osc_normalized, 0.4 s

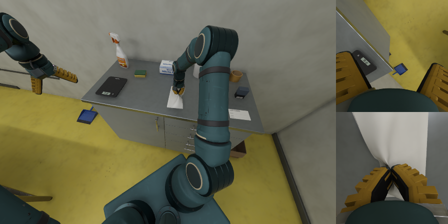R 532 -420 45, -3 -3 -100, 68 73 -4, 0. L 614 142 297, 0 0 -100, 0 100 0, 87. Camera 72 -40 606, 50 -32 -80, -54 -84 0

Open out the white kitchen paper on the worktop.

[0.007, 0.010, 0.028, -0.023, 0.024, 0.001, 1.00, 0.000, 0.000, 0.000, 0.000, 0.000, 0.000, -1.00]
